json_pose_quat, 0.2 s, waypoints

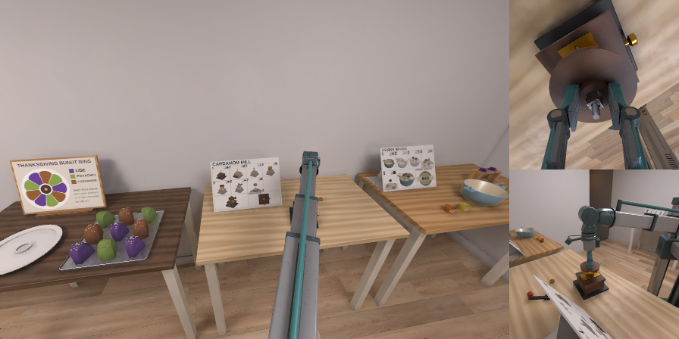R 423 -689 1000, -6 1 -100, -97 -24 6, 31. Base. Camera 19 106 1651, 62 -61 -49, -70 -71 0
{"arm": {"position": [0.423, -0.689, 1.000], "rotation": [0.015, 0.786, -0.618, -0.028], "gripper": 0.031}, "base": [0.000, 0.000, 0.000]}

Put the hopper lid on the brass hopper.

{"arm": {"position": [0.423, -0.689, 0.994], "gripper": 0.000}}
